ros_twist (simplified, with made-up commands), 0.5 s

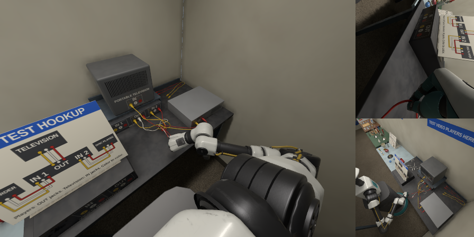R 348 -255 85, 55 -11 -83, 19 98 0, 0, tips 15 43 125, 17 52 126, 7 45 63, -10 43 56, -22 42 51. Base. Head -38 45. Camera 66 -55 668, 53 -43 -73, -62 -79 1

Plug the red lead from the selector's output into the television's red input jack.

twist: {linear: {x: -0.004, y: 0.002, z: 0.002}, angular: {x: 0.00, y: 0.00, z: 0.00}}
gripper: {position: 0.000}
thumb: {thumb_x: 0.000, thumb_y: 0.000, thumb_z: 0.000}
index: {index_x: 0.000, index_y: 0.000, index_z: 0.000}
middle: {middle_x: 0.000, middle_y: 0.000, middle_z: 0.000}
ring: {ring_x: 0.000, ring_y: 0.000, ring_z: 0.000}
little: {little_x: 0.000, little_y: 0.000, little_z: 0.000}
cmd_vel: {linear: {x: 0.000, y: 0.000}, angular: {z: 0.000}}
head: {pan: 0.00, tilt: 0.00}
